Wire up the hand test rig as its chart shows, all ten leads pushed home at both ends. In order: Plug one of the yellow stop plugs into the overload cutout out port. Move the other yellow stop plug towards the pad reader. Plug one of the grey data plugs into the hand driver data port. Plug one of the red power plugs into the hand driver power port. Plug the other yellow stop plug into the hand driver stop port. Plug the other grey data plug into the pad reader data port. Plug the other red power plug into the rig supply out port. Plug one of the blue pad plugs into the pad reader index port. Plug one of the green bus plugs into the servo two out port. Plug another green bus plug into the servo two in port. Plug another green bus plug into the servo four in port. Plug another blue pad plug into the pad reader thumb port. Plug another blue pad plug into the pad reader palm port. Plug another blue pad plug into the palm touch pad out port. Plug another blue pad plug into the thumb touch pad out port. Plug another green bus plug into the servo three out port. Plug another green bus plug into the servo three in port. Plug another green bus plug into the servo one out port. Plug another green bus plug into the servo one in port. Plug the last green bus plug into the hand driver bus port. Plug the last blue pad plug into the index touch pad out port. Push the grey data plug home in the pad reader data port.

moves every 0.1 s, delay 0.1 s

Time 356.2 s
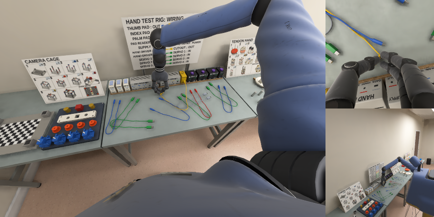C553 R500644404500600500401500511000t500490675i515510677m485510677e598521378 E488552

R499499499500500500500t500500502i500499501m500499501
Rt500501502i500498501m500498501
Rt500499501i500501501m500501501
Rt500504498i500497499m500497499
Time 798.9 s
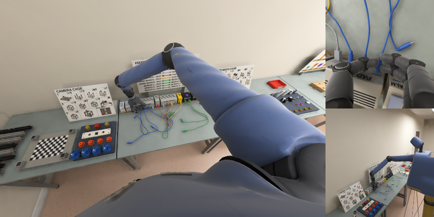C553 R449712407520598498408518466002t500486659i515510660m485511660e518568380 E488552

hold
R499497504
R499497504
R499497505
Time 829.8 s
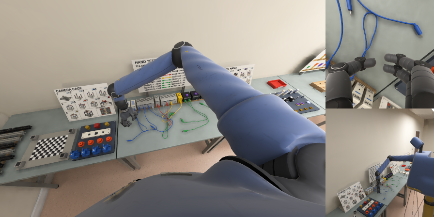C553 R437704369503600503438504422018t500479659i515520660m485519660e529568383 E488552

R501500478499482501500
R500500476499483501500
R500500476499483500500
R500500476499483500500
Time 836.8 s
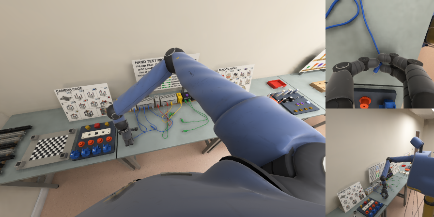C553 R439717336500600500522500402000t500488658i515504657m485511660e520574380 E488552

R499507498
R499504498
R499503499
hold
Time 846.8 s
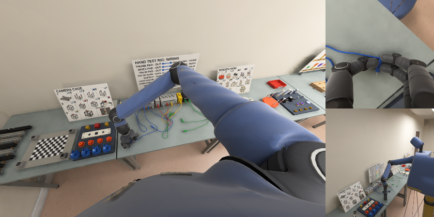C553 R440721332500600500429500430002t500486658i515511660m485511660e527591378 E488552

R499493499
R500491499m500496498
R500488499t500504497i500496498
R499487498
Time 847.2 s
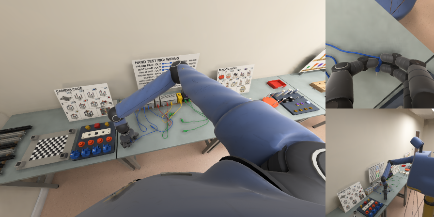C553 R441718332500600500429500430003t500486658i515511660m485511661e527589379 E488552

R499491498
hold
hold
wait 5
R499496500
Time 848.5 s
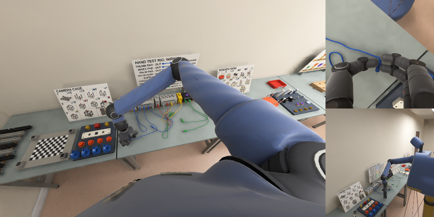C553 R440711333500600500427500432002t500485658i515510660m485511661e528585380 E488552

R492473512500505499500e495469505
R490478516500506499500e491464504
R488484520499507499500
R485489523499507500500
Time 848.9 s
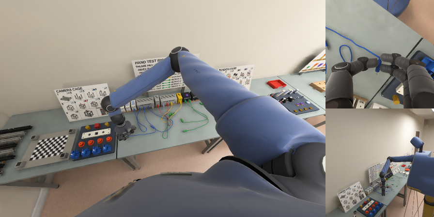C553 R436701341500600499421500439002t500485658i515510660m485511661e525572382 E488552

R483492526499507500500e497495500
R483493527499507500500
R483494526499507500500
R483495526499508499500
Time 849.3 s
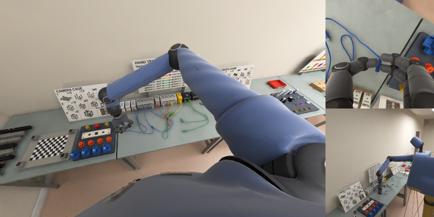C553 R429698352500600497415499447002t500485658i515510660m485511661e524570382 E488552

R482494527500508499500
R482494527500507500500
R483495527499507500500e490498498
R485498527500506500500
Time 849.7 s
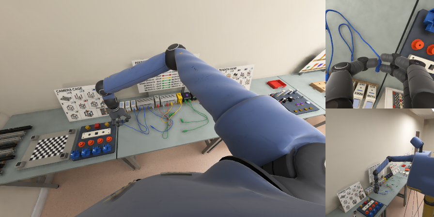C553 R421695366501600495409499458002t500485658i515510660m485511661e519568381 E488552

R486502526500505500500
R487507525t500506497i500495497m500495497
R488513524501502500500
R489517523
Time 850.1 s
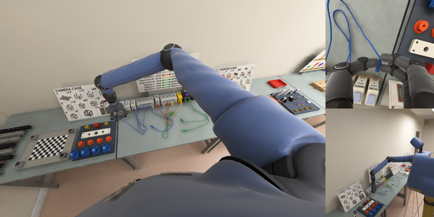C553 R416697376501600494407499463002t500486658i515510660m485511661e515569379 E488552

R490519521t500507496i500494496m500494497e484511492
R492521521t500508495m500494496
R494521521501500501500
R496520518
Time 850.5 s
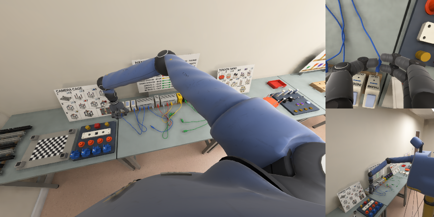C553 R412707386501600494407499463002t500486658i515510660m485511660e509575376 E488552

R496514518t500508496i500493496
R497508513
R498502507
R499499503
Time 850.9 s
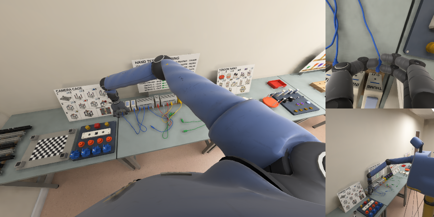C553 R411713393501600495407499463002t500486658i515510660m485511660e505579373 E488552

hold
hold
hold
hold
R499498500499501500500
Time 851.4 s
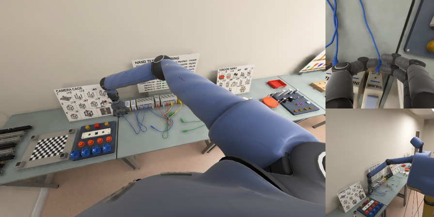C553 R410713394501600495407499463002t500486658i515510660m485511660e505580373 E488552

R499497500498501499500
R500496500497501499500
R500496501498502499500
hold
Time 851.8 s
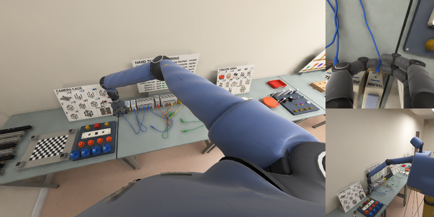C553 R410712394501600492406498466002t500486658i515510660m485511660e504580373 E488552

R500499499
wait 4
R500499500
R500499501
hold
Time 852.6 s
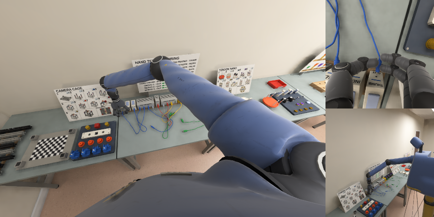C553 R410712395502600491406499466002t500486658i515510660m485511660e503580372 E488552

R500498500
R500498501
R499499501
R499499500
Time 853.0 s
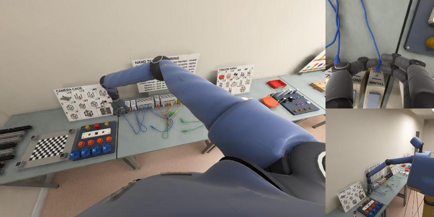C553 R410712395502600491406499466002t500486658i515510660m485511660e503580372 E488552

R499499500
hold
R499499501
R499498502t500505497i500495496m500496498
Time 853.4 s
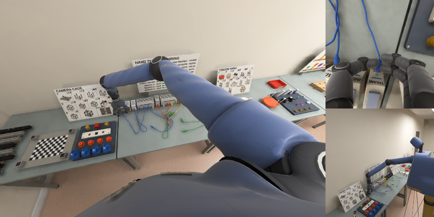C553 R410712396502600491406499466002t500486658i515510660m485511660e503580372 E488552

R500498502500500500500m500496499
R500498502i500495497
Rt500506497m500496498
R500499501t500507496i500494496m500495497
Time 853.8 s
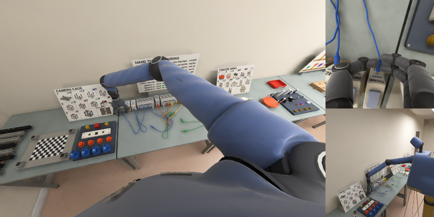C553 R410712397502600491406499466002t500486658i515510660m485511661e502580372 E488552

Ri500493496m500494497
Rt500508495
hold
hold
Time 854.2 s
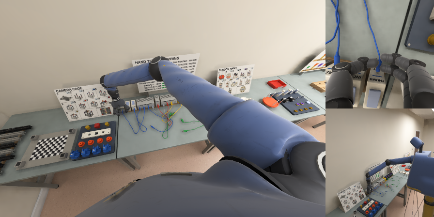C553 R410712398502600491406499466002t500486658i515510660m485511660e502580372 E488552

Rt500511493i500490494m500491495
Rt500512492i500489493m500490495
Rt500513492i500488493m500489495
R500499500
R500499501
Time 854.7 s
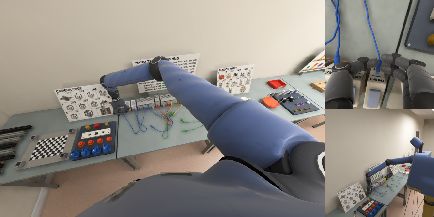C553 R410712398502600491406499466002t500486658i515510660m485511660e502580372 E488552

R500499502
R499499502
R499499502
R499499503
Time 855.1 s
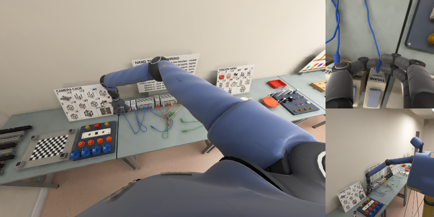C553 R410712398502600491406499466002t500486659i515510660m485510660e501580372 E488552

R499499504
R499499504
R499498504
R499498504
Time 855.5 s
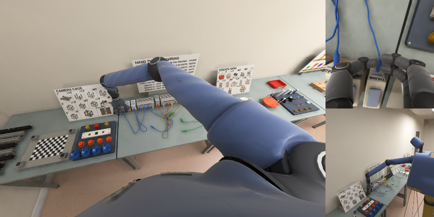C553 R409712399502600491406499466002t500486659i515510660m485510660e500580371 E488552

R500499504
R500499504
R499498504
hold
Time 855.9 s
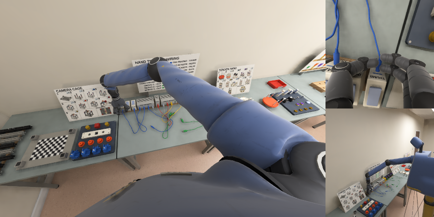C553 R409712400502600491406499466002t500486659i515510660m485510660e500581371 E488552

hold
R500498505
hold
hold
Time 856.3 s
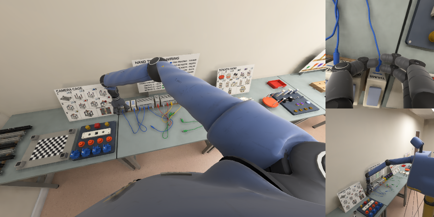C553 R409712400502600491406499466002t500486659i515510660m485510660e500581371 E488552

R500498502t500507496i500494497m500495498
R500498500t500500501i500499500m500499500
R501497500t500498500i500502500m500501500
R501497500t500497500i500503500m500503500
R501496498t500496499i500504499m500504499
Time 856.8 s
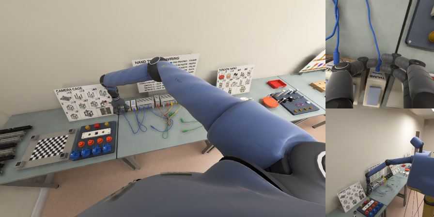C553 R409712400502600492406499466004t500485659i515511661m485512661e501580371 E488552

R500495497i500504500m500504500
R500493498t500499500i500504500m500504500
R501492498m500502500e496495499
R501494498
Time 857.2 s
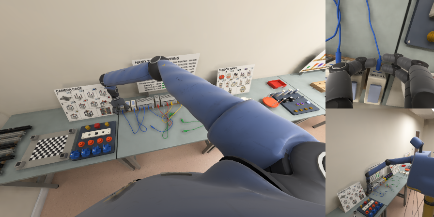C553 R409710399502600491406499466012t500481659i515516660m485516661e501578372 E488552

hold
hold
hold
R500494496t500498500i500502500m500502500
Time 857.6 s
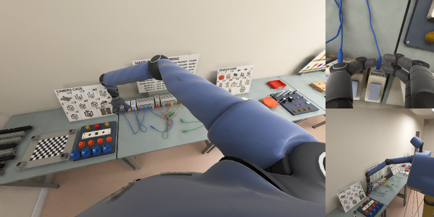C553 R410710399502600491406499466012t500482659i515517660m485516660e501578372 E488552

R502488492t500497500i500504500m500504500
R509482488t500496500i500504500m500505500
R518477486500499500500
R533477492501498500500
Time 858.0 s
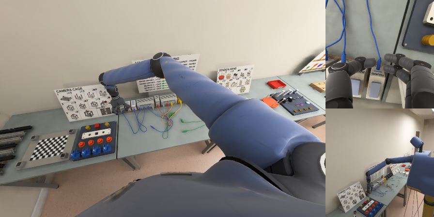C553 R411706396502600492406499466018t500479659i515520660m485520660e506576374 E488552

R545481497502498500500
R550484500502498501500e552484518
R550485500502498501500
R550484499502498500500
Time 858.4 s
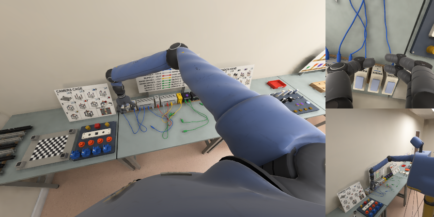C553 R428697395501600495407499463021t500477659i515521661m485522661e526567382 E488552

R550483499502498500500
R550486500501497500500e548486506
R551489503501496499500
R552494506501496499500
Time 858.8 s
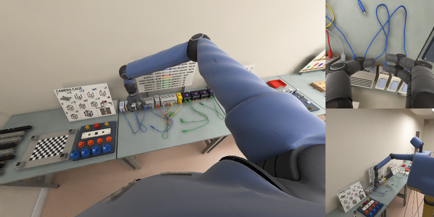C553 R453691395500600500409499459021t500477659i515521661m485522661e554560387 E488552

R554499506500496499500
R554498509499496500500e548493498
R553499509499495500500
R550499508500495500500
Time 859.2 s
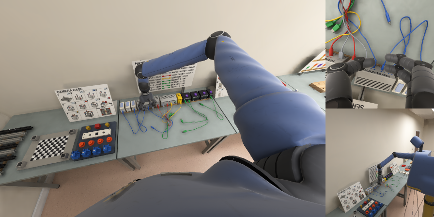C553 R474691399500600500411500454021t500477659i515521661m485522661e571559387 E488552

R550500508500495499500
R551499509500495499500e542494492
R552500509500495499500
R553501508500495500500
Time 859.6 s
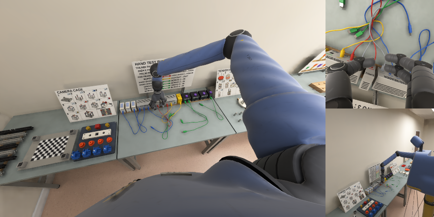C553 R497691403500600500415500447021t500477659i515521661m485522661e591555384 E488552

R552500509500495500500e542495487
R551502508499496499500
R550500509500496499500
R551500509500495500500e538497483
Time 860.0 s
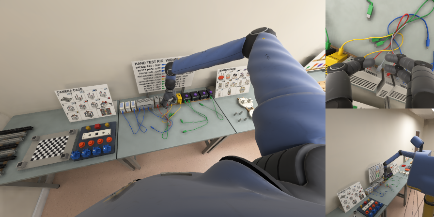C553 R520692407500600500419500441021t500477659i515521661m485522661e609554378 E488552

R552498510500495500500
R551500510500495500500
R551502509500495499500
R550500510501495499500
